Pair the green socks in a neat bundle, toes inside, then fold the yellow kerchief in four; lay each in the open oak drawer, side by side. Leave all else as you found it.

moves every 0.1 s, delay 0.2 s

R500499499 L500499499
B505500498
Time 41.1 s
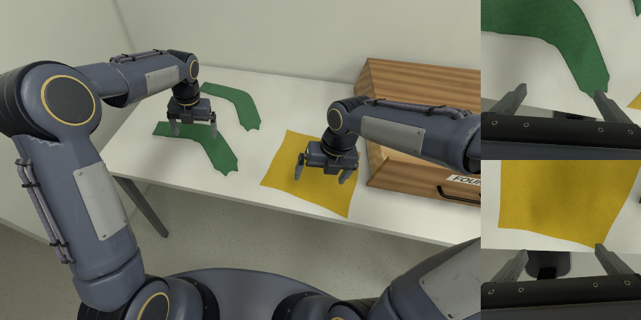C553 R557635336500600500600500491110e581538271 L466632375500600499600500491110e442547305

B517502492
B532503484
B545504477
B552504473
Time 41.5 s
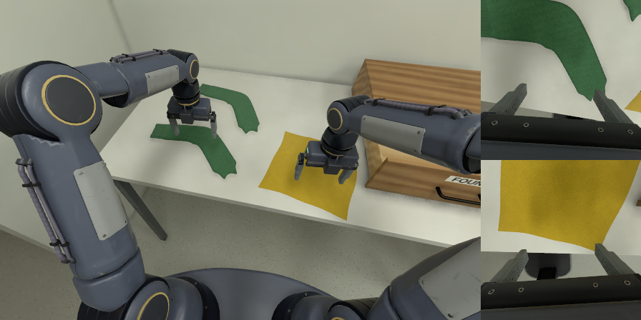C553 R557634336500600500600500491110e581538273 L466632375500600500600500491110e442547307

B555504471
B551504474
B542504479
B528503486
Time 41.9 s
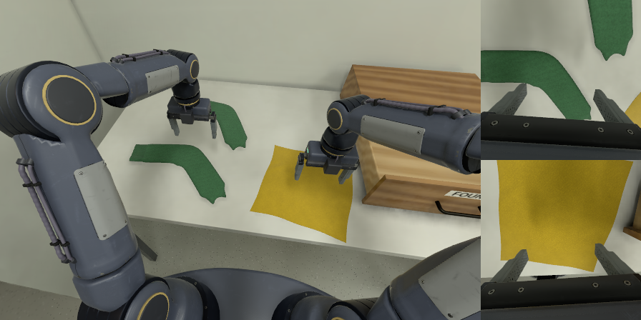C553 R557635335500600500600500491110e581538271 L466632375500600499600500491110e442547305

B513501493
hold
hold
hold
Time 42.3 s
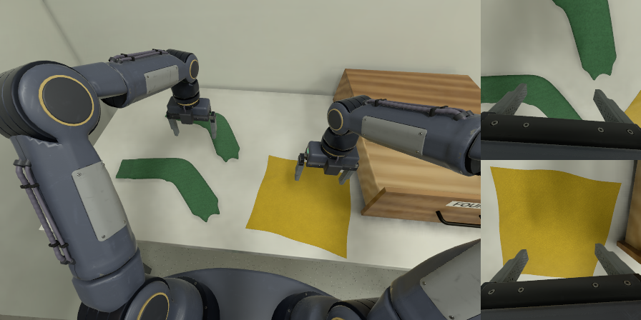C553 R557634335500600500600500491110e581538270 L466632374500600499600500491110e442547304

hold
hold
hold
hold
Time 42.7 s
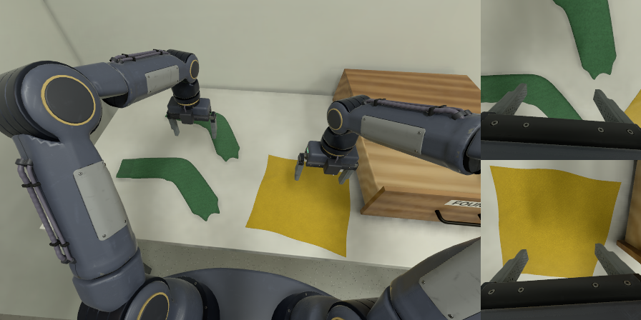C553 R557634335500600500600500491110e581538271 L466632375500600499600500491110e442547305

R490501505500505500492 L494502508502501499492
R479502513500511500476 L487505518505501499476
R465504522501517501500 L478508529509502498500
R456505527501522501460 L473510536511503497460
R451507529501525501468 L471511541512503497467
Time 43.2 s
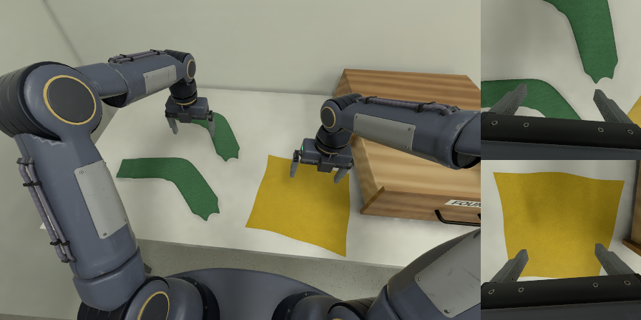C553 R551635340500600500598500480108e577539278 L462634380501600504600499490109e440549307

R449508531501526501466 L470512543513503497464
R450509531502526501500 L470512543513503497500
R451510531502526501487 L470512542513503496486
R449511531502526502500 L469512543514503496500
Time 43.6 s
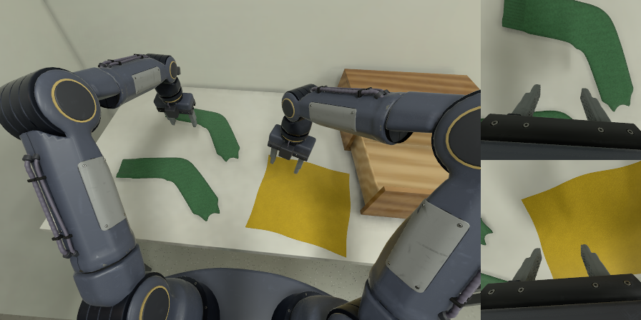C553 R530638352499600501584501446052e563544293 L450639398506597521599497485052e434556313

R451511530501525502491 L470511542513502497490
R453512530501525501500 L472511540513502497500
R455513529502524501500 L473511539513503497500
R462512524502520501500 L477509532511502498500
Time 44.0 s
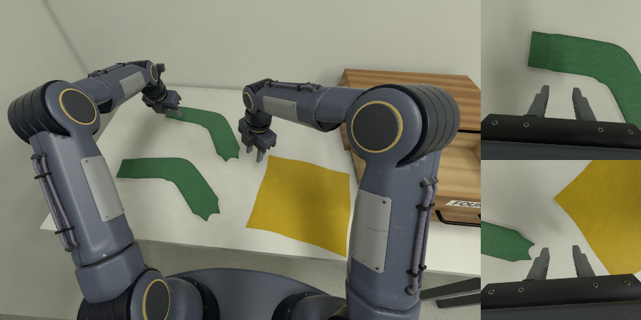C553 R508644365498600503558503418035e544554304 L436645416512591539598495481035e427567320

R473509517501515501500 L484506523508501498500
R487504508501508501500 L493502512504501499500
hold
hold
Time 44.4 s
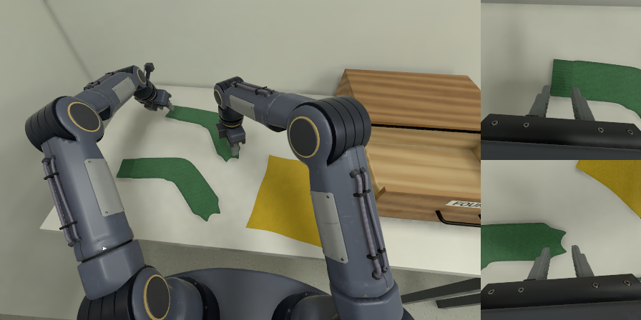C553 R493648374499600504534504406035e533562309 L427649428516585550597495477035e422577324

hold
hold
hold
L502498498
R502498499 L503497498
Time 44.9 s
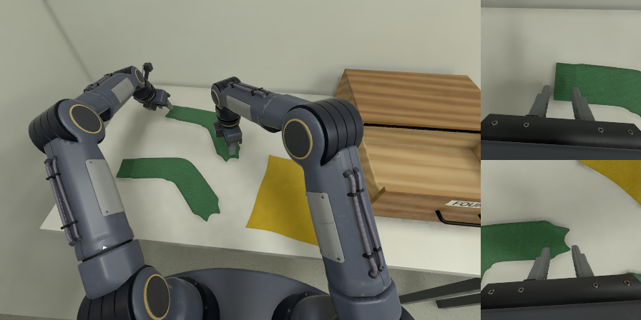C553 R493648375498600505533505406035e533562309 L427649429516585550597495477035e422577324

hold
hold
hold
R500508500 L502506504
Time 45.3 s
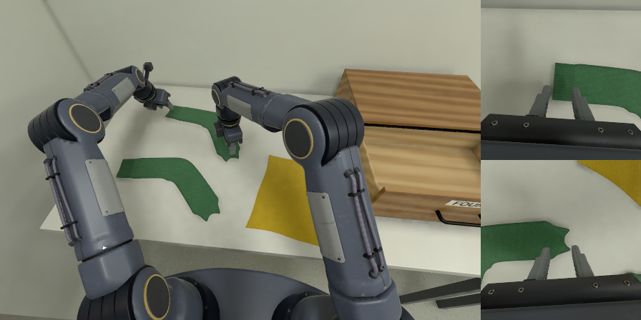C553 R493648375498600505533505406035e533562309 L428648429516585550597495477035e422576324

R500516502 L504514509501501500500
R500520502 L505518511
R500518501 L504515509
R501517499 L504512507
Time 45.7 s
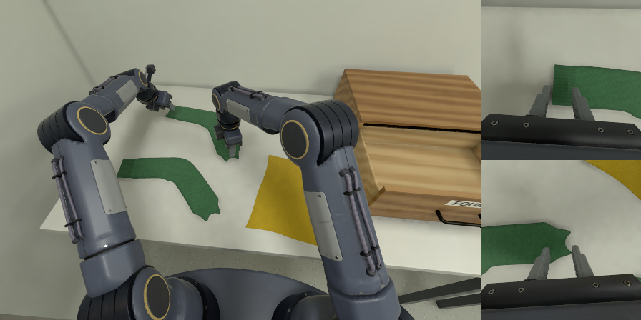C553 R493654376498600505533505406035e532565311 L429654432517585551597495476035e423582327

R501513500 L503510506
R500508499 L503506503
R500503499500500500488 L502502500500500500489
R500500500 L502500499
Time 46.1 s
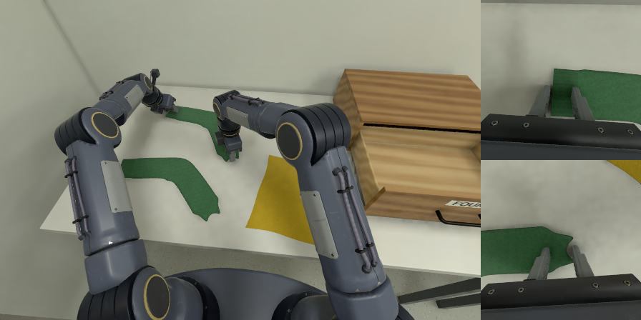C553 R493660376499600505533505406035e532567312 L430658435517584551597495476035e425587329

R499501502500499500477 L504501498500500500490
R499502504 L506501497
R499502504500500500490 L506501497500500500490
R499502504500500500494 L507501497500500500490
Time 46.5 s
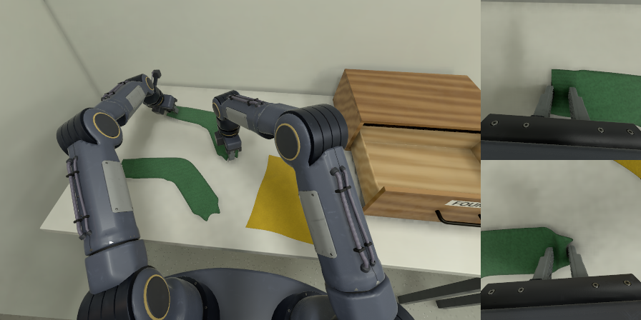C553 R493660377498600505534506406017e531568313 L431659435517584551597495476024e425587330

R499502505500500500494 L508501497500500500490
R499503504500500500494 L507501497499500500490
R499503504500500500493 L504502498499500501493
R500503502500500500494 L503502498500500500493
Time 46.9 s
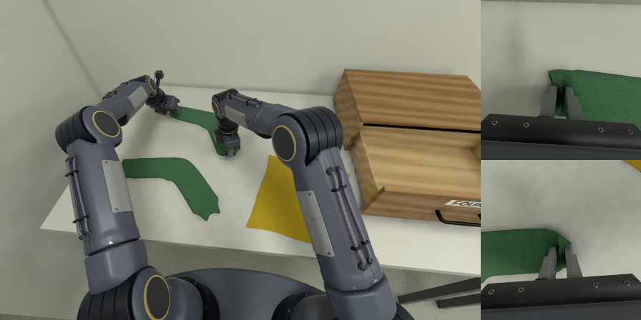C553 R492660379499600505534505406014e530570314 L433659434517584551597495476014e425585330

R501501499 L500500497
R501491498 L497492492
R502478498 L495481486
R501465496 L496468486499500501500
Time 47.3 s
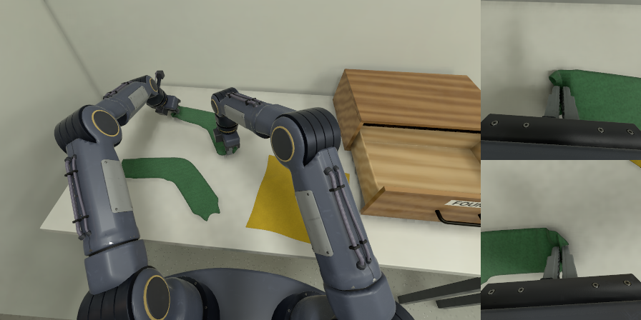C553 R491659380499600505534505406003e530571315 L434658434518584551597494476004e426584329

R500458495 L499460489
R499455494 L502455493498500501500
R498453493 L503452495
R497458492 L506455496498500500500
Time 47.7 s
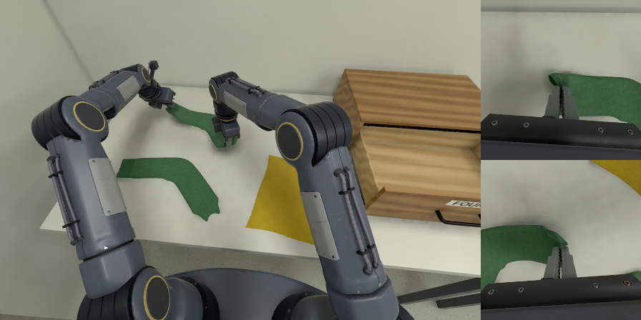C553 R491642379498600506534506406003e532564310 L433642429517585550597495476004e425573323

R497469492 L506464497
R499484495 L504480499
R500494498 L502493499
hold
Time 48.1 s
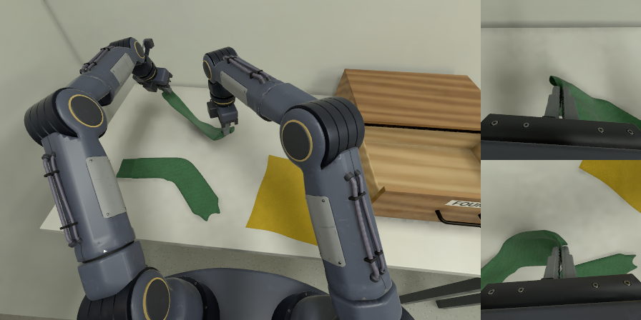C553 R490629376498600506534506406003e532560306 L434628428517586548597494476004e428569321

hold
L501499499
hold
hold
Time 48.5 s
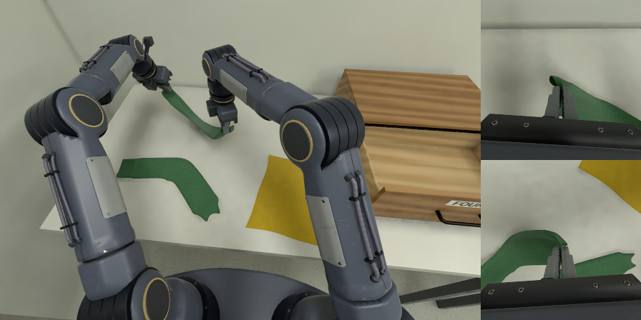C553 R490629376499600505534505406003e532560306 L434628428517586548597494476004e428569321

R501499495500499500500 L498500491498499501500
R501499489500498501500 L494500480494498501500
R500499479501495501500e511486491 L488499465489496501500
R500499471501492501500 L482500451485493501500
R500499464501490501500 L478501441481491501500
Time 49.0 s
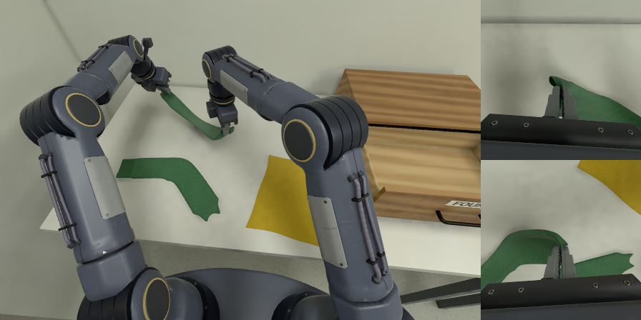C553 R490629374498600505535505407003e533558305 L433628424516588545597494478004e428567319

R499499460501489501500 L476502438479490501500
R496501457501489501500 L476502438478490501500
R495502455501489501500 L475503438478491502500
R492509458500492500500 L477510446483493501500
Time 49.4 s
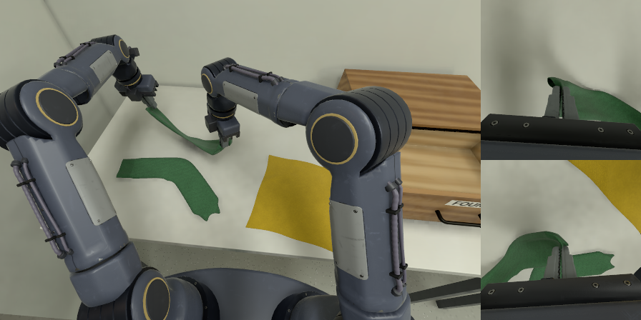C553 R489629358496600507550508413003e540547294 L423629398510598519599491494004e425557309

R487519464500496500500 L481520458
R485528470 L484528468497499500500
R488532475 L488531475
R490531478 L490530479
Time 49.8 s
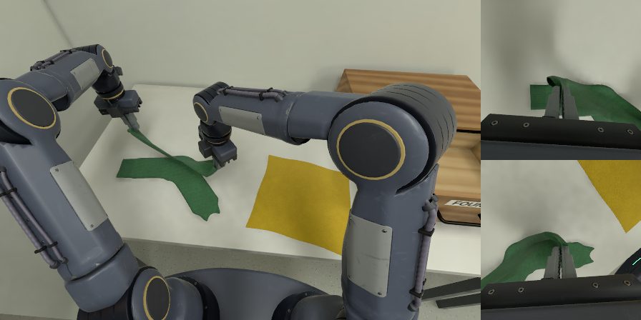C553 R485635342495600507558509419003e539543289 L414635378509600501600491504004e422553303

R490527480 L491527480
R491524480 L490524480
R491523480 L491523480
R492521482 L491521481e491503495
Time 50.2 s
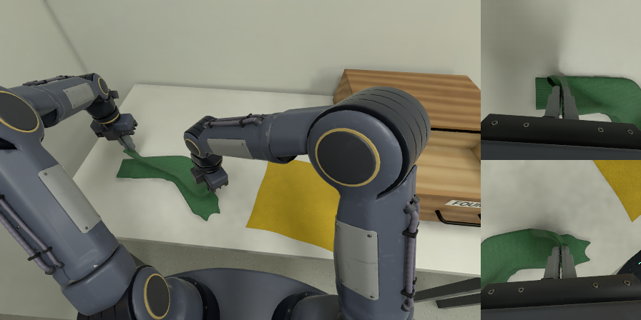C553 R481647333495600507558509419003e535544289 L410647370508600500600492504004e419553301

R492519483500500500520 L492519483500500500519e491503496
R495513487 L494512488
R500504493500500500540 L496503495500500500540
R504499496500500501540 L497498498500500501539
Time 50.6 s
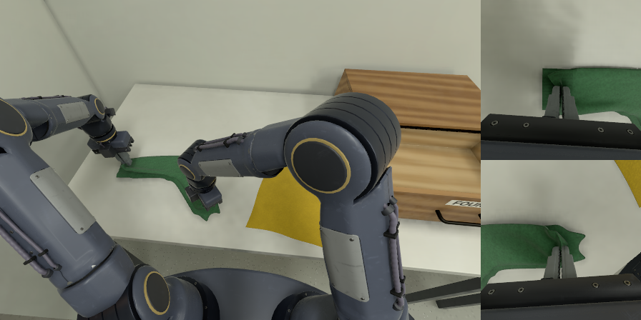C553 R477657325495600507558508419003e528546288 L406657362509600500600491504004e416554299

R503497496500500501538 L497497500
R503498496 L497497500
R503498496 L497498499
R503498497 L497498499
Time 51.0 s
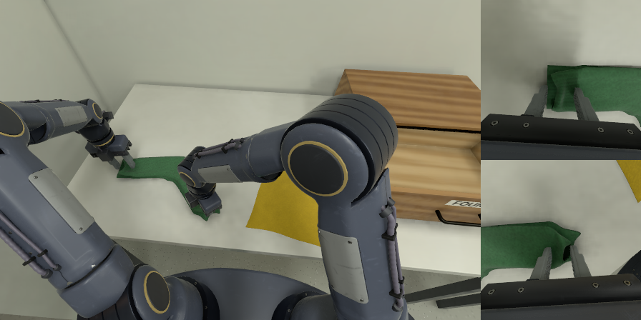C553 R477657323494600507558509419044e529546287 L404657361508600500600492504046e415554299

R503498497 L497497500
R503498497
hold
R501499499
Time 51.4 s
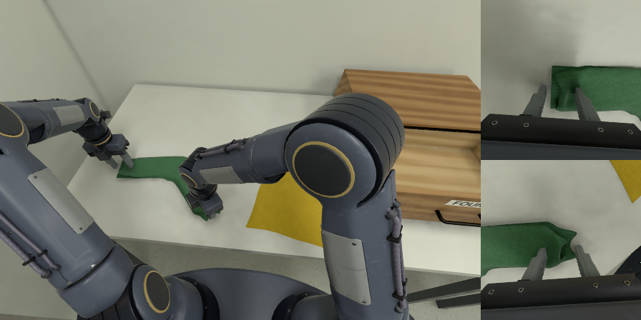C553 R478657323494600507558509419046e530545287 L403657361508600500600492504046e415554298

L500499499
hold
R501502499 L501502499
R502507498500501500500 L502506498
R502508498 L502507498
R501505498500500500484 L501504498500499500485
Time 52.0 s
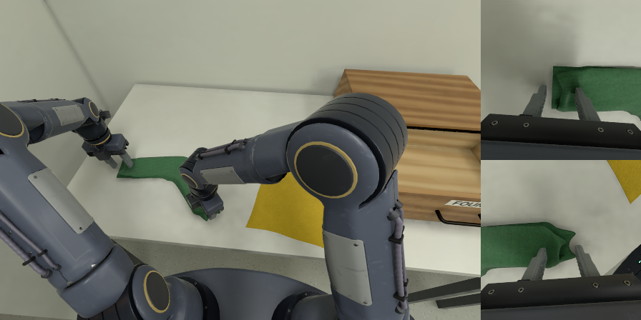C553 R479657322494600507557509419046e529545287 L403658361508600500600492504046e415554299

R500501500 L502501498
R499501501500500500469 L504501499500500500470
R498501503 L506501499
R496502506500500500460 L509502500500500500460
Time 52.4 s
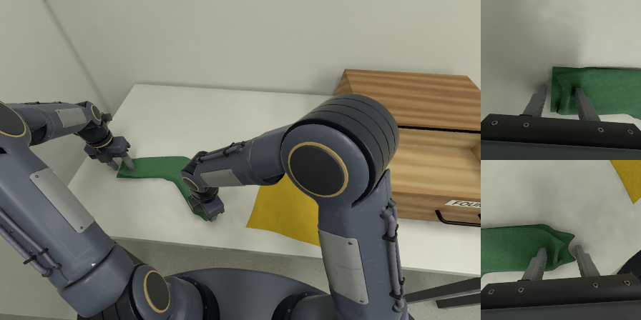C553 R479659322494600507557509418046e528546288 L403660361508600500600492505046e415555299

R496502507500500500465 L508502500500500500468
R497502505 L508502499
R497503504 L508503498
R497504504 L508504498
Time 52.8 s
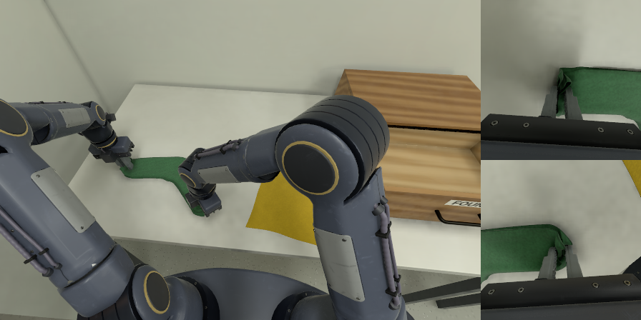C553 R476659325494600507557509418004e527547289 L406659362509600501600491504005e416554300

R498504504 L506504499
R500503502 L505503499
R500496503 L504502499500500499500
R498487505501498500500 L503502499500500497500
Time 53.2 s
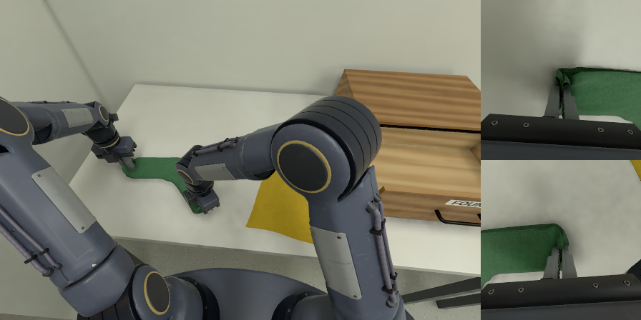C553 R475659327495600506557508418004e526548290 L408659362508600501600492504005e416554300

R496478507501497500500 L503501498500500495500
R494473509500496500500 L503501498500500495500
R491474514500495501500 L503500499500500496500
R488476520501494501500 L502500499500500496500
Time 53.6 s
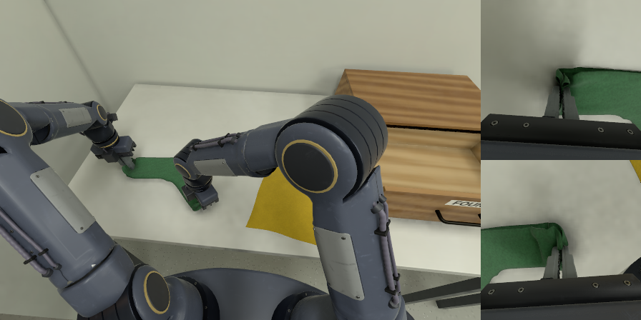C553 R474655328494600507559509420004e528547289 L408659361511599501599489504005e415554299

R484478525501493501500 L502499499500500495500
R481481528501492501500 L501499499500500495500
R479485529501492501500 L501499499
R477489529501492501500
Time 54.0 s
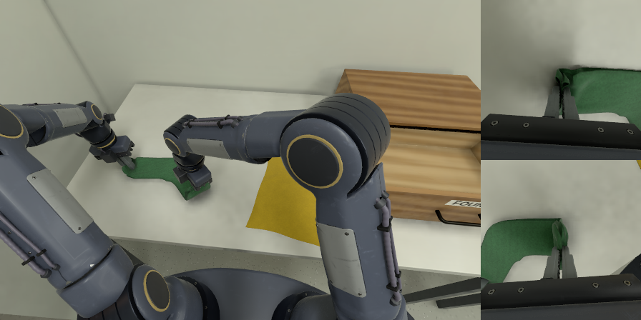C553 R469644337493600507565510425004e529548292 L408659361517598501598483504005e414555299

R474497527501491501500
R470506523501490501500
R470514518502490501500
R471519516502490501500
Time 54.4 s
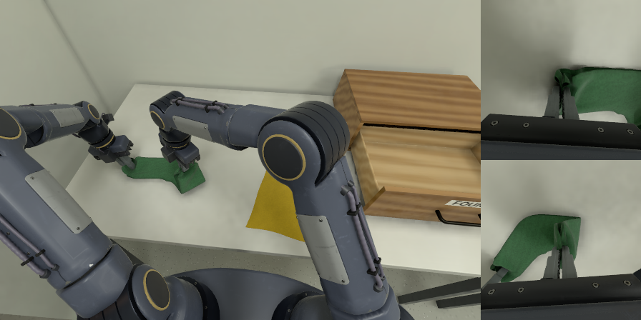C553 R457640350491599506575511435004e519560300 L409659361520598501598480504005e413556299

R475521512501491501500
R481522509501493501500
R488521507501494501500
R492521505501495501514
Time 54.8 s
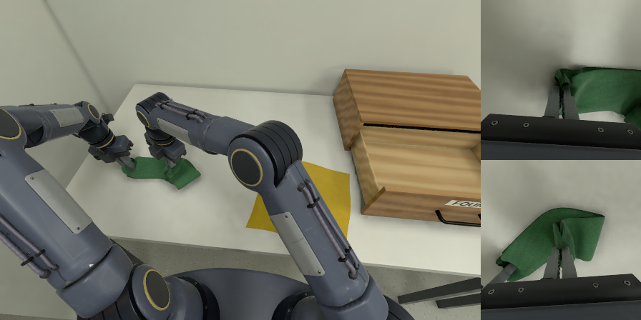C553 R445649357489599506583512446004e510574305 L409659361520598501598480504005e413556298

R494516503
R496505502501499501531
R496499501
R496498502
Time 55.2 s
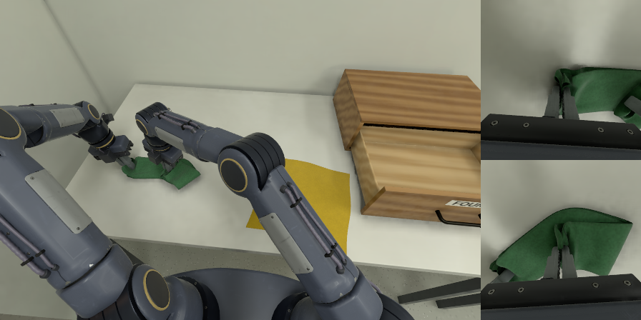C553 R441656359488599506586514451017e508580307 L409659361520598501598480504005e413556298

R496498501
R497498502
R496498501
R496498501
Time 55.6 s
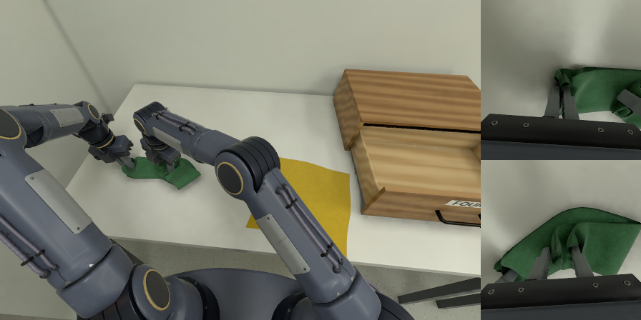C553 R439656360488599507586514451035e506583307 L409659361520598501598480504005e413556298

R497498501
hold
hold
hold
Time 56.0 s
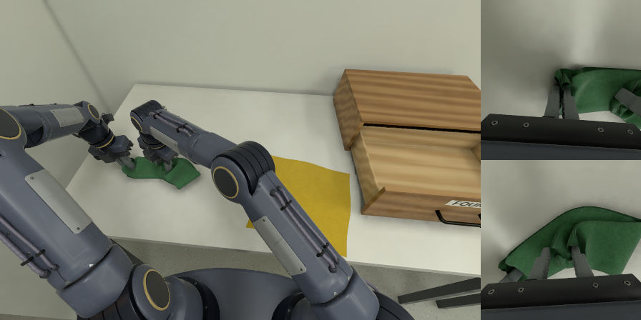C553 R437656361488599507586514451035e504586307 L409659361520598501598480504005e413556298

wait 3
L501500499
hold
hold
R501497499 L500499498
R501487499 L501495498
R501476498500499500500 L501491499
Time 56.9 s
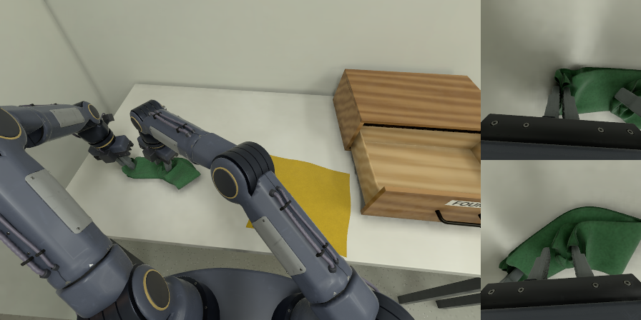C553 R437655361488599507586514451035e504585307 L409659361520598501598480504005e413556298

R503470497500495500500 L501489499
R507470495501489499507 L501488499
R519473489501481498500 L507485500501502502500
R531475481502475498511e534456498 L513481500501504504500
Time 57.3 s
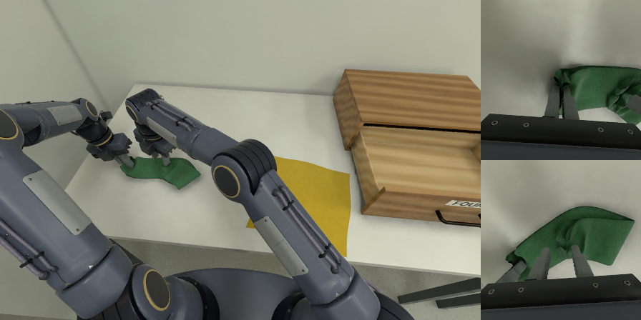C553 R439644360488599506590514458035e506581306 L409655361520598501598480504005e414554297

R541479476502474498500 L520480499502506507500
R548482472502473498505 L525479500502507509500
R550487470502474498500 L530479500502508510500
R551491470501475498515 L534480500503509510500
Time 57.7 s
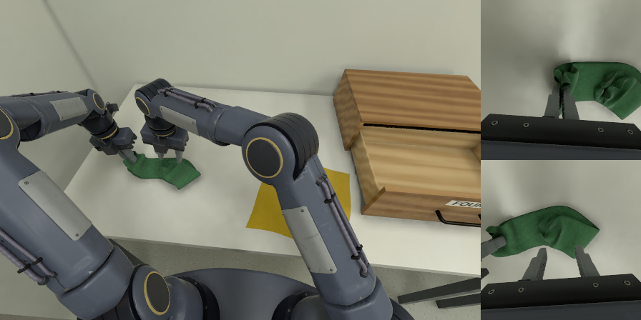C553 R455635351488599505599512496049e524561303 L416647361511599502599490496005e419548293

R551494470502473497500 L537483499503510510500
R552496469502469497520 L539485498503510511500
R552498469502467496500 L539492494503511513500
R552499470502468496523 L537501491504513515500
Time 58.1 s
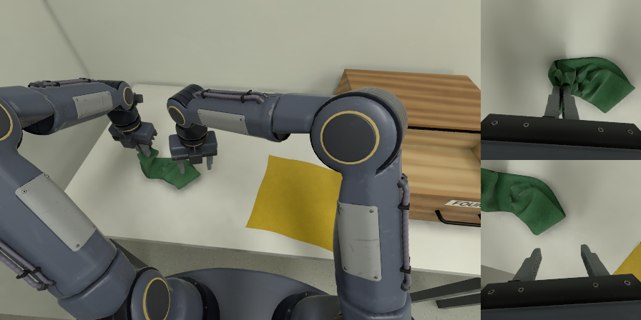C553 R476633339490599504592508537078e545547297 L431640362495600505598506482005e427543290

R551500471502468497500 L533510487504513515500
R550500471502468497513 L530517483504513515500
R542499475501473497500 L524520483503512514500
R532499481501480498500 L518522487503510511500
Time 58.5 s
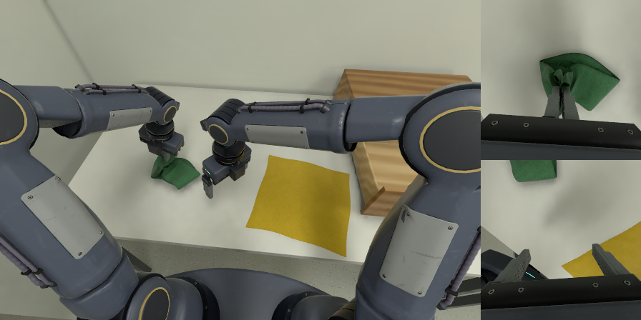C553 R498633327492600504565502576110e563541288 L445644357475596513589528465005e434541291

R518500489500489499500 L512522492502507508500
L508523494501505506514
L506515496501503504513
L504505496501502502531
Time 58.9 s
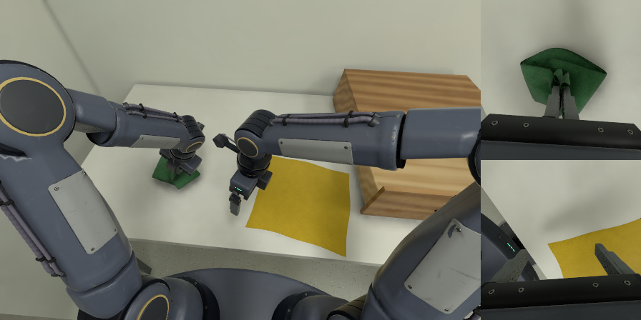C553 R507632322493600503549500587110e570539282 L451654353464591520580541456005e442543298

L504499496
L505498496500500500500
L505498496
L505498496
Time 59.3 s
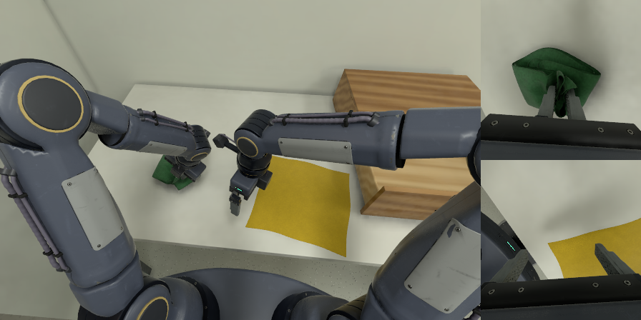C553 R507632322494600503549501587110e570539282 L453655352463590521578543455026e444543299

L505497497
L505497497
L507491495
L509483493
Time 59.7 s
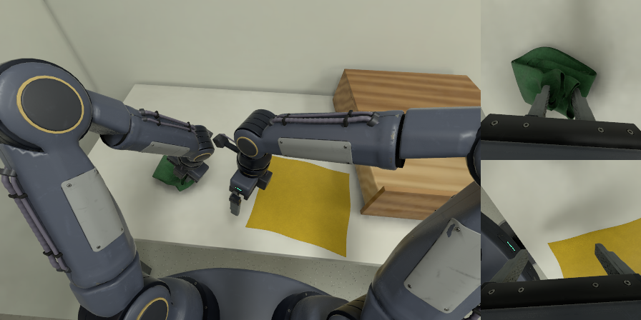C553 R507632322494600503549501587110e570539282 L455654351462590521578543455036e444542299

R495500502 L507475495499497497500
R487501507 L500472500498493492495
R475504514 L484474509497489487500
R463505520 L467477517496486484500
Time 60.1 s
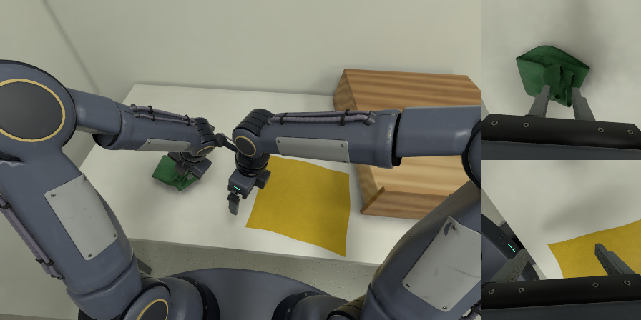C553 R504633324494600503549501587110e568540285 L457645350467593518583538459036e440540292

R455506525 L457480524496485483505
R453507527e463521532 L454485526496486484500
R452507527e460524530 L452488527496488487500
R452507527e459526526 L452491528497491490500
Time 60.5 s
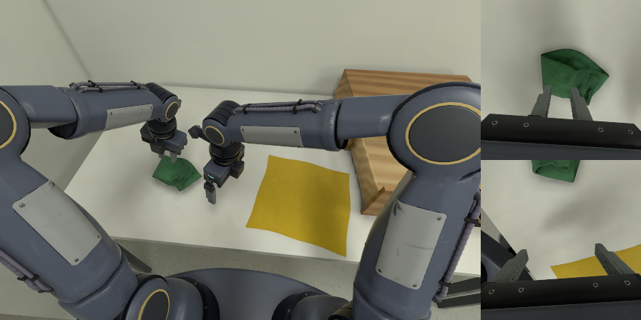C553 R486635334494600503549501587110e554547298 L441636359488599507596514476031e431540288

R452506527 L452492528497493494500
R452506527 L451494528497494497500
R454506526 L458496523498496498500
R456507525 L468498517499497499500
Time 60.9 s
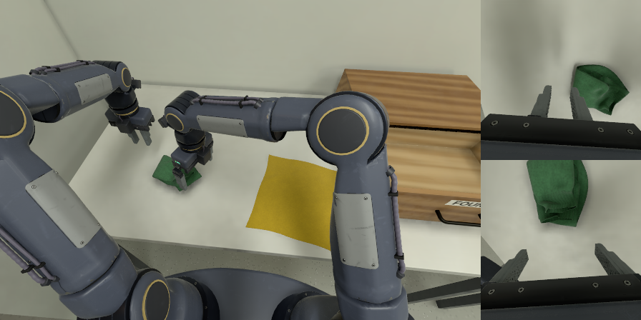C553 R468638344494600502549501587110e540555305 L423633369498600502599502486031e427545293

R465505520 L483498510499498500500
R475503514 L494498504
R487501508
hold
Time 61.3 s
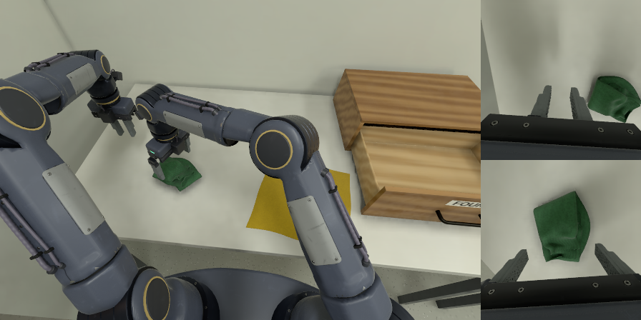C553 R450641354494600502549501587110e519572310 L411633376500600499600500490031e424551301

R500499500501500500500
L501499499
R501499499
R501508501500500500500
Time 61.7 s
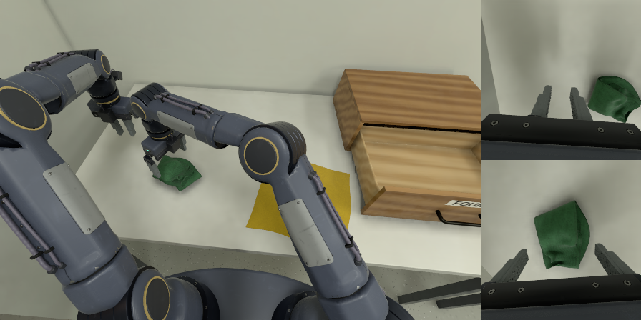C553 R448641355494600503549500587110e517574310 L411633376500600500600500490031e424551301

R502520504499500499500
R502528505499500498500
R502529503500500498500
R501526501500500499500
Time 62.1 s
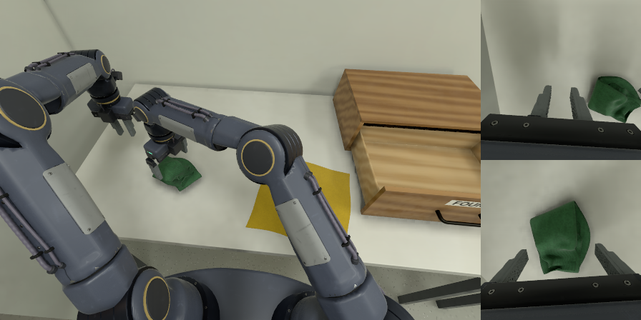C553 R449649356496600502549500587110e515578311 L411633376500600500600500490031e424551301

R500523500500500500473
R500517499
R500509498500500500460
R501502499500500500490
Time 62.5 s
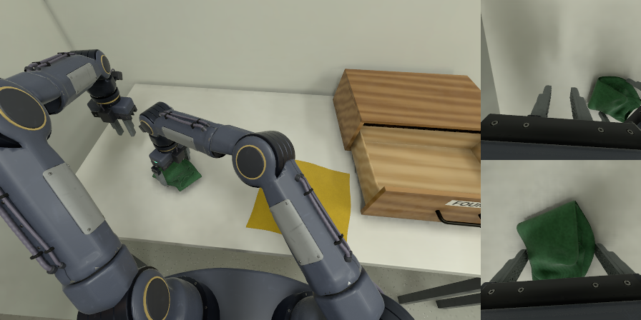C553 R448659357497600502549500587110e514583313 L411633376500600500600500490031e424551301

R500501498500500500490
R500501498500500500490
R501502499500500500490
R501501498499500501490
